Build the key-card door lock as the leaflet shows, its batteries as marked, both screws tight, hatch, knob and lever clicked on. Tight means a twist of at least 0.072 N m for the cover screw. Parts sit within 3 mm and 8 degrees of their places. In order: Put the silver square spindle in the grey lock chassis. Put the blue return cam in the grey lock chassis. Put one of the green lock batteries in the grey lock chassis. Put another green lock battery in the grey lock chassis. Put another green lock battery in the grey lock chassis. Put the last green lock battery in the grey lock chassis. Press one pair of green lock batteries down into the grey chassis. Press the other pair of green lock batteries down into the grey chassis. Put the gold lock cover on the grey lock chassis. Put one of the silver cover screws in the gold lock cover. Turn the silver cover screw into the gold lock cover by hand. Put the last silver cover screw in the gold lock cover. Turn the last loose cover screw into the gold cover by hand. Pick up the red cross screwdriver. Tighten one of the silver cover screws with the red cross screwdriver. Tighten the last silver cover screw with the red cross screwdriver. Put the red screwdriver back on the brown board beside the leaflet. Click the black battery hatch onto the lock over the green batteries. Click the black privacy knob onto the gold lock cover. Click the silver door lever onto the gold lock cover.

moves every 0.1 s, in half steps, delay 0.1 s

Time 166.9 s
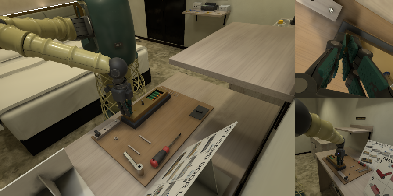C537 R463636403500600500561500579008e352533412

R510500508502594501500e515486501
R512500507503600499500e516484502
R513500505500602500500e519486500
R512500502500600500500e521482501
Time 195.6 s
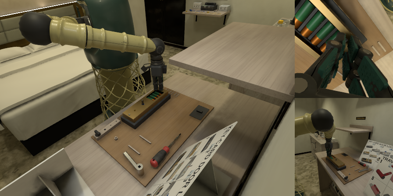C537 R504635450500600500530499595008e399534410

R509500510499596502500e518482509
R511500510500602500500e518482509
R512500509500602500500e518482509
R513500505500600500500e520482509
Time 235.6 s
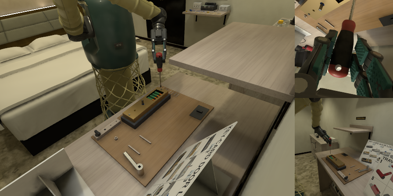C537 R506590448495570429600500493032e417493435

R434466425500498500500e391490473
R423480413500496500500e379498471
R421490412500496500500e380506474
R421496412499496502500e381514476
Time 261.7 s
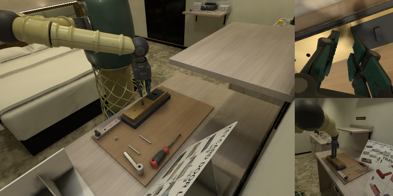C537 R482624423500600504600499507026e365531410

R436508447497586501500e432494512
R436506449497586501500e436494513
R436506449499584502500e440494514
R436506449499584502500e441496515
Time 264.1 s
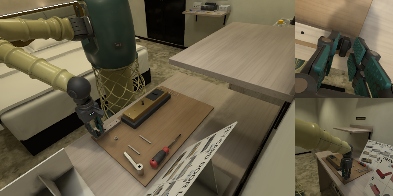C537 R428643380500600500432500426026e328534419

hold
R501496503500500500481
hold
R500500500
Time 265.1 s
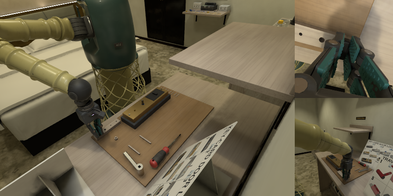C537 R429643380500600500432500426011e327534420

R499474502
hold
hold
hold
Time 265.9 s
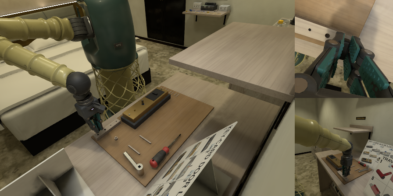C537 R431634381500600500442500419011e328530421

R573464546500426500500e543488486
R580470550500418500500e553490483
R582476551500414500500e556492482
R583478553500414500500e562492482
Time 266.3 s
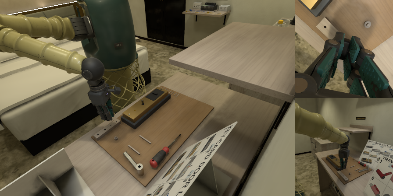C537 R448626391500600500496500400011e339528417

R581482553500414500500e564494483
R580488550501414498500e566500483
R572500543501424498500e557506484
R557512536501438498500e554512486
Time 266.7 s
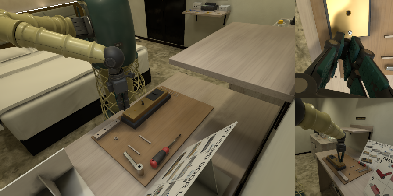C537 R465623402500600500557500418011e353527413

R536526524501460498500e536516488
R517532511501482498500e522518491
R505522504e506512496
Re501506498
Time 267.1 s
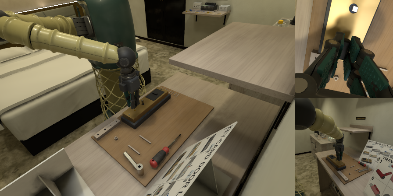C537 R472629407500600500576500435011e359530411

hold
hold
R499500502
R497502501
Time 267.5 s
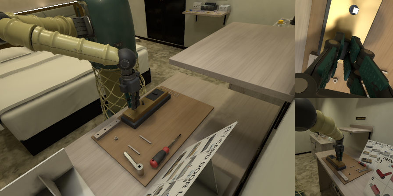C537 R472629407500600500576500435011e359530411

R499508502
R501514503
R502518501
R500518500
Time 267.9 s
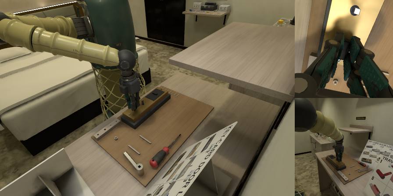C537 R472631407501600500576500435011e359531411

R500520500
R502520501
hold
R501508503500502500500
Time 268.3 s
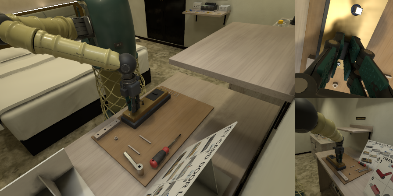C537 R472634407500600500576500435012e360532410

R501504503
R501500503500500500514
hold
R501498503e496508499
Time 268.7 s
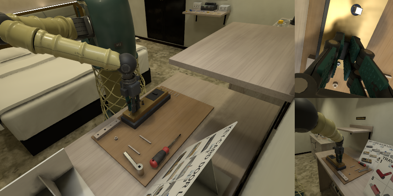C537 R472634407500600500576500435024e360531411

R500492500500502500488
R498488499
R500492500500500500500
R501496503
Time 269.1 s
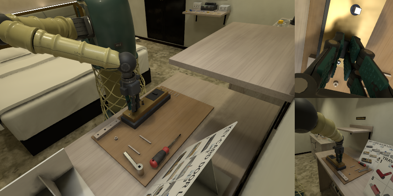C537 R472632407500600500575500434012e359532411

hold
hold
hold
hold
R500500500500500500494
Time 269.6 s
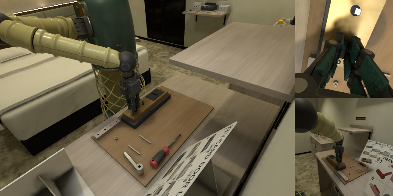C537 R472632407500600500575500434012e359531411

hold
hold
hold
R500492500
R500482500
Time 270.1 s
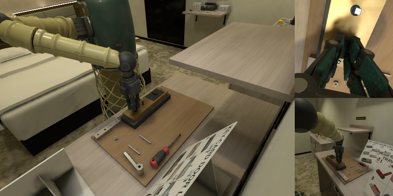C537 R472632407500600500575500434011e359531411

R502480501
R502488501
hold
hold
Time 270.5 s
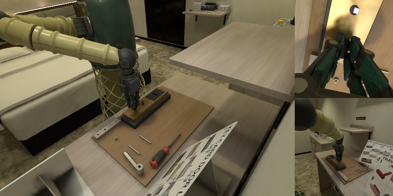C537 R472629407500600500575500434011e359530411

hold
R497500501500498500500
R496502501
R498508499500498500500
R500512500
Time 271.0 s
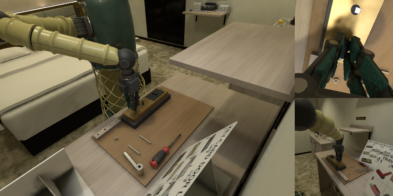C537 R472629407500600500576500435011e359530411

R501510498
hold
R500502500
hold
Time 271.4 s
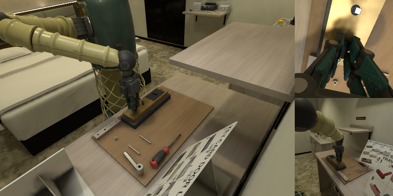C537 R472631407501600500576500435011e359531411

R499500502
R497500501
hold
R496500499
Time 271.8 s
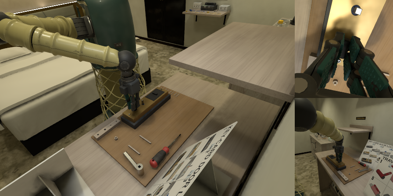C537 R472631407501600500576499435011e359530411

hold
R497500497
hold
R499502497
R501502498
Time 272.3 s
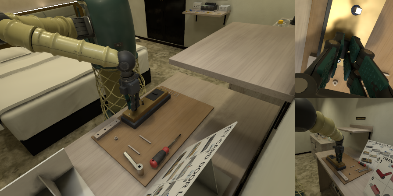C537 R472631407501600500576500435011e359531411

hold
R500508500e503510497
R498516499
R498520499
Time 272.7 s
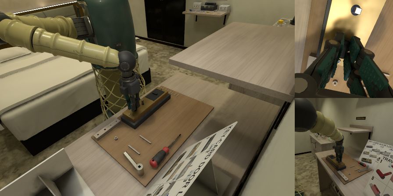C537 R472632407500600500576500435011e359532411

R497522501
R496522501
hold
R496518501
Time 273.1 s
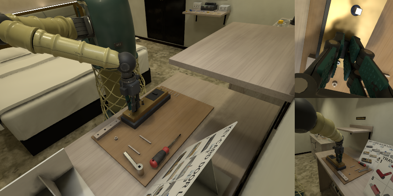C537 R472633407501600500576499435011e359532411

R496512501501500503514
hold
R497508501
R502492501500500500487
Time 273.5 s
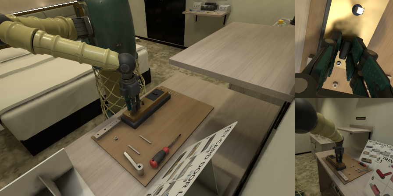C537 R471635407500600500576500435026e359532411

R502486501
hold
R500496500
hold
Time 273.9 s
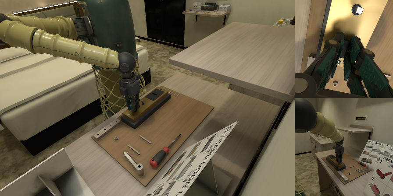C537 R472633407501600500576500435012e359531411

hold
hold
hold
R500500500499500502494
hold
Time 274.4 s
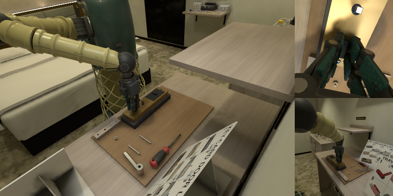C537 R472633407500600500576500435012e359531411

hold
hold
R500492500
R502480501
R500478500
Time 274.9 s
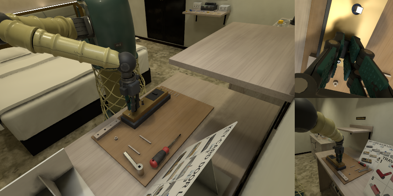C537 R472631407500600500576500435011e359530411

Re494502500
hold
hold
hold
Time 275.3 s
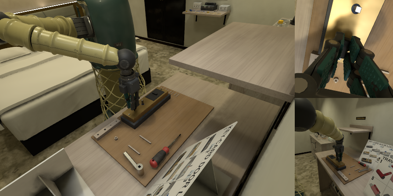C537 R472630407500600500576500435011e358530411

R502498505
R502502505
R501508503
R502512501
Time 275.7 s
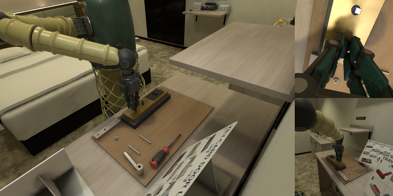C537 R472630407500600500576500435011e359531411

R502508501
R504504501
R502502505
R501502504501500498500
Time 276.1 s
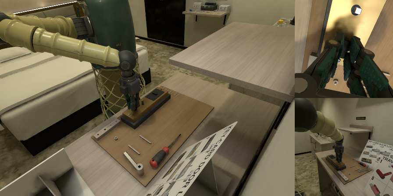C537 R472631407499600500576500435011e360531411

R499500504
R497500503
R497500501
R500500500
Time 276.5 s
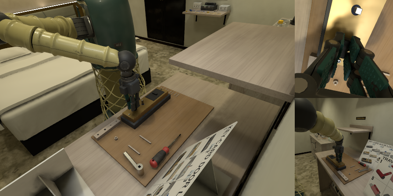C537 R472631407501600500576499435011e359531411

R501500498
R503500499
R504500499
R504500501
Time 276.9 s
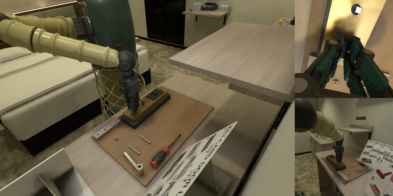C537 R472631407500600500576500435011e359531411

R503500503
R502502505
R502508505
R501516503
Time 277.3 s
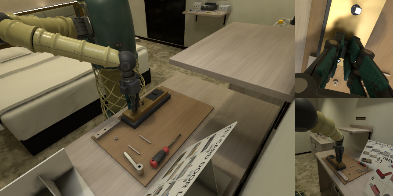C537 R472632407500600500576500435011e360531411

R501522503
R501522503
R501524504e504518495
R501522504
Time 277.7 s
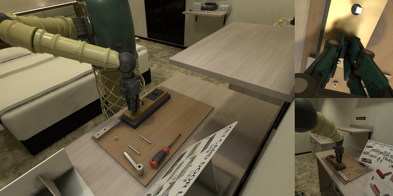C537 R472633407500600499576499435011e360532411

R501516504
R501512504502500501514
R501510504
R501504503500500500495
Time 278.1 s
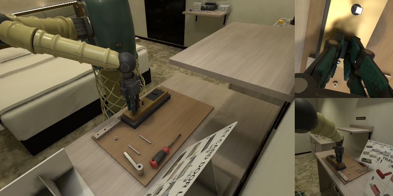C537 R472634407500600500576500435024e360532410

R500492500
R500486500
hold
hold
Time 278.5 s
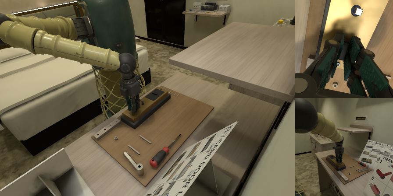C537 R472633407500600500576500435012e359531411

hold
hold
hold
R501498503500500500494
hold
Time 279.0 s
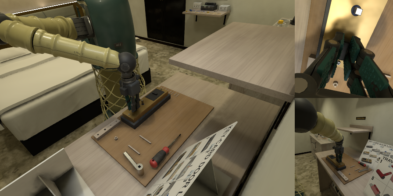C537 R472633407500600500576500435012e359531411

R500500500
R500500500
R500498500
R500488500
R500478500
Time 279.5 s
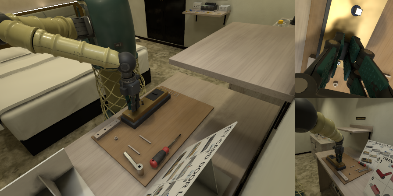C537 R472632407500600500576500435011e359531411

R499482502
hold
R502500501
hold
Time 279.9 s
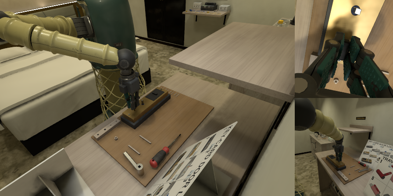C537 R472630407500600500576500435011e359530411

hold
R501500503500502500500
R501502503500504500500e501506498
R499506502500504500500e501508498
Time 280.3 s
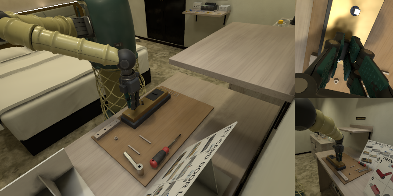C537 R472630408500600500575500434011e359530411

R500510500e501506498
R501506503e503504499
R502502505
R501500504
